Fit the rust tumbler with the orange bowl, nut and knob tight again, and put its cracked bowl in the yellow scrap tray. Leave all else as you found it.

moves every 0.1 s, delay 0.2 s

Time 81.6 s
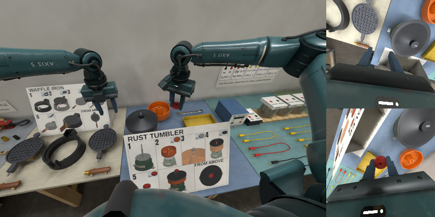C541 R516585347499600500423499564031e586522318 L443589347500600500596501528047e404518285 E484541

R554500487500546500500 L547503522
R554500486500546500500 L540508519
R554501486499546500500 L530514514
R553501486499545500500 L516519508
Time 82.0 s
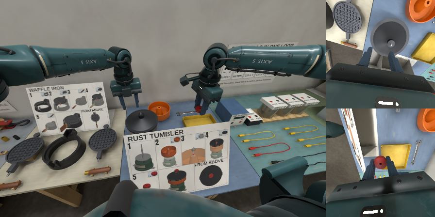C541 R542585340499600501491499600031e606527303 L464592357499600500596501528047e423524294 E484541

R553500487499546499500 L506521504
R553500487499546499500 L501514501
R553500487499545499500
R554500487499545500500
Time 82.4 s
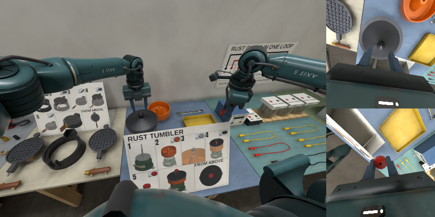C541 R563585335499600500550500587031e620537285 L468598358500600500596500527047e429529296 E484541

R554502487500546500500e512529458
R548509488500543499500e508528464
R539518491499536499500e504522472
R525533495499522499500e502514479
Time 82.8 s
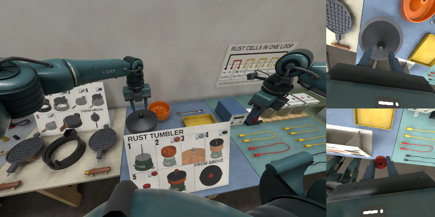C541 R587587329499600501596500530031e625549267 L467598359500600500596500527047e428529296 E484541

R512547498e501508485
R504553500e501503491
R501555500e501496497
R500555500e501487505
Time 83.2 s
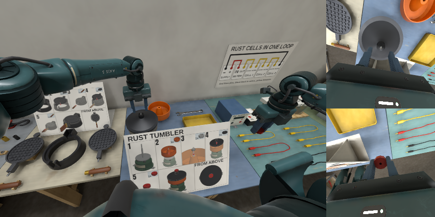C541 R593605328500600500599500517031e626553261 L467598358500600500596500527047e428529296 E484541

R500554500e500483513
R500554501e499483520
R500554501e496488527
R500554501e493494531
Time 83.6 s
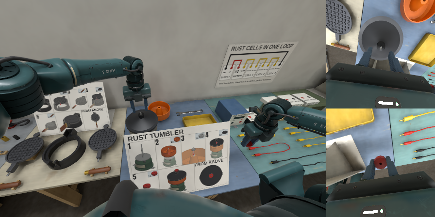C541 R593629328500600499599500517031e626547266 L467598358500600500596500528047e428529296 E484541

R500551501
R500541501
R500529501e492505518
R500516501e495505509
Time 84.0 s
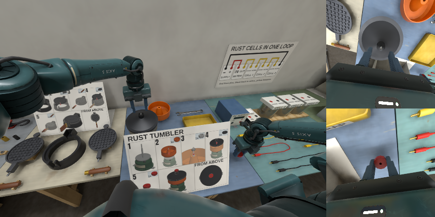C541 R593651328500600499599500517031e622546280 L467598358499600500596500528047e428529296 E484541

R500508500e497503504
R500504500e499501501
R500505500
hold
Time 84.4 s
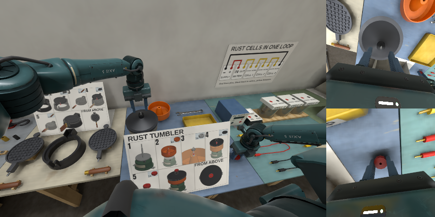C541 R593656328500600500599500517031e621547283 L467598359500600500596500528047e428529296 E484541

hold
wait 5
L501501502
hold
hold
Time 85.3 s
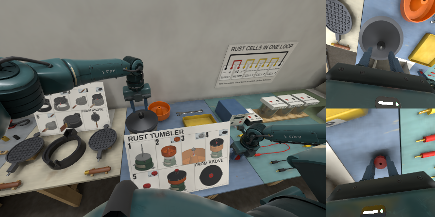C541 R593655328500600500599500517031e621547283 L467598359500600500596500528047e429529296 E484541

L500500501
hold
R500504500500500500519 L500502501
R500503500 L500512501
R500500500 L500521502
L500522501500500499500
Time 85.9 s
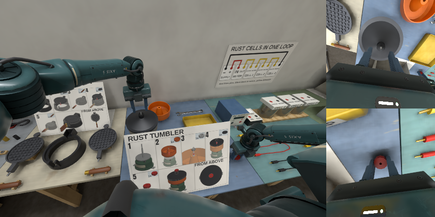C541 R593656328500600500599500517041e621547283 L467600359500600500596500528047e429530296 E484541

L500518500
L499512500
L500507501
hold
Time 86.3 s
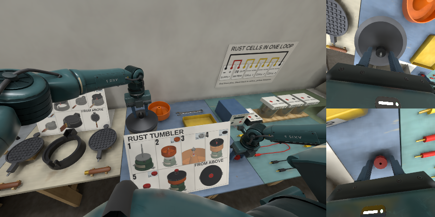C541 R593655328500600500599500517050e621547282 L467608359500600500596500528047e429535297 E484541

L500501500
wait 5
L500500499
hold
hold
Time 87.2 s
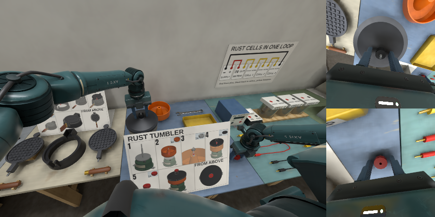C541 R593655328500600500599500517050e621547282 L467609359500600500596500527047e429535297 E484541

L499500500
hold
R500498500 L500500500500500500460
R500487500 L500500500500500500460
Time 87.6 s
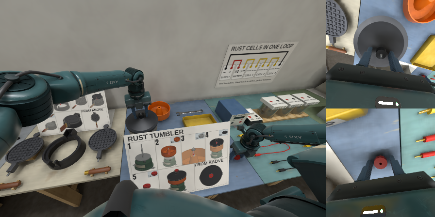C541 R593655328500600500599500517050e621547282 L467609359500600500596500528047e429535297 E484541

R499473500 L500500500500500500460
R499460500
R500451500
R500446499
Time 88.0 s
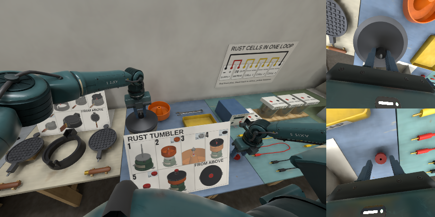C541 R592642328500600500599500517050e624545275 L467609359500600500596500527027e429535297 E484541

R500446499 L500498500
R500446499 L500491500
R500446500e502501484 L500483500
R500446500e501504489 L500478500
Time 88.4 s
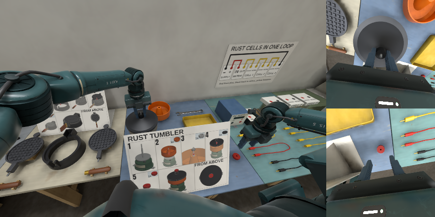C541 R592620328500600501599500517050e626543264 L467608359500600500596500527027e429534297 E484541

R500447500 L500476499
R497447500 L498470498
R493450501499501500500 L494465497
R481462505499506500500 L483470492
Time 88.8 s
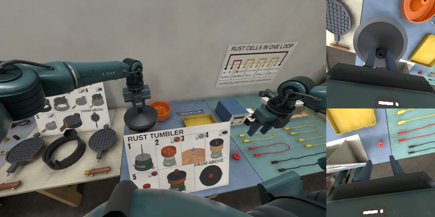C541 R592597328500600501598500517050e627544260 L467597359500600500596500528027e427528296 E484541

R468475509500511500500 L471480486
R456488512500514500500 L459491482e460483483
R449496513499516500500 L453497479
R447499513499517500500 L452500477
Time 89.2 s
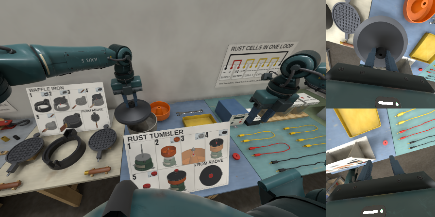C541 R577585332500600500600500500050e625542272 L452587352500600501596499528027e415520290 E484541

R447500513500517500500 L452500477
R447500513500517501500e476491544 L451500477
R447500514500517501500 L451499478500500501500
R448499514501517500500 L452500478
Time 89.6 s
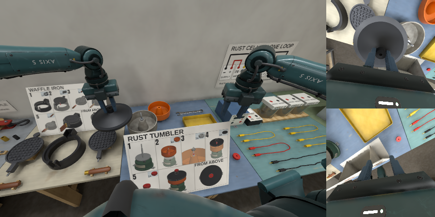C541 R553584337500600500597500474050e616539292 L431587342501600501596499528027e396517279 E484541

R448500513501516500500 L452500477
R447500513500516501500 L451500477
R447500513500517501500 L452500478e475501468
R448500513501517500500 L452500478
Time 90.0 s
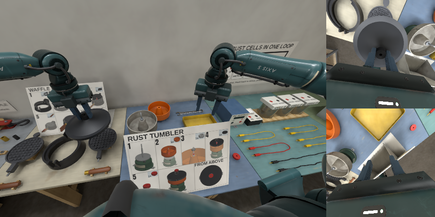C541 R533585342500600500589500454050e601536310 L412587333500600501596500528027e381518265 E484541

R448500514501517500500 L454499478
R447500514500517501500 L463499482
R447500513500517501500e451493520 L474500488
R448500513501516501500e451495516 L487500494
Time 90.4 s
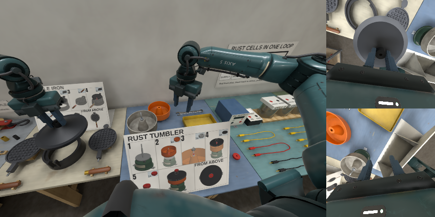C541 R509585348500600500574499433050e580535323 L393587324500600501596499528027e373520252 E484541

R449499514501516500500e450496512
R448499514500517500500
R448500513500517501500
R452506512501516501500
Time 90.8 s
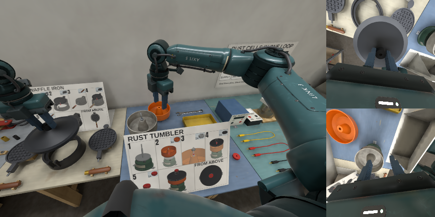C541 R486585354501600499554499416050e557533329 L390587322500600500596500528027e371520250 E484541

R459512511501515501500
R473520508501509500500
R486527505501503500500
R495526503
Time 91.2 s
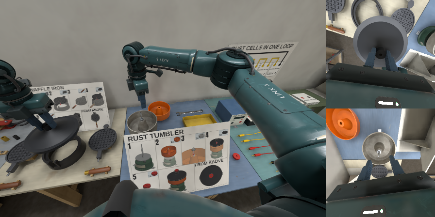C541 R468591358501600500536499407050e538535328 L390587322500600500596500528027e372520250 E484541

R500520502
R501513501
R501507500
R500503500
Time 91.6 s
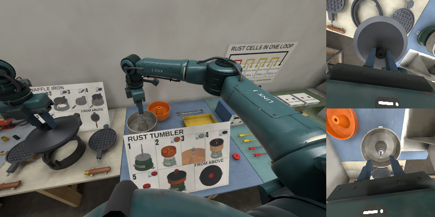C541 R467599359500600500536500407050e536540328 L390587322500600500596500528027e371520250 E484541

hold
hold
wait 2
R500508500500493500478
R501516500500486500500
